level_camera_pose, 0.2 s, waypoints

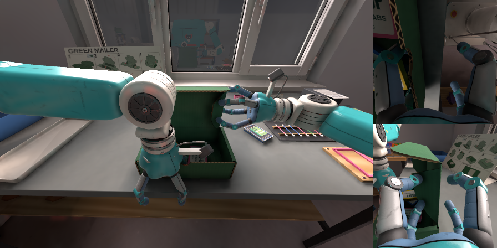R 97 158 310, -98 3 19, 16 67 73, 58, tips 0 -36 123, 35 0 123, 0 35 123, -36 0 123. L -49 286 163, 0 100 -3, 70 -2 -71, 95, tips 0 54 124, 53 0 123, 0 -54 123, -54 0 123. Base. Head 0 35. Camera 1042, 0 57 82, 100 0 0
R524540328402503519516567573058t500500500i500500500m500500500r500500500 L488572291500600497570498429095t500500500i500500500m500500500r500500500 B500500500 E500500

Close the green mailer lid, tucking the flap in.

R523540328402503520517567572002t500529488i462500481m500463481r538500480 L487574290500600494570496429095i506500500
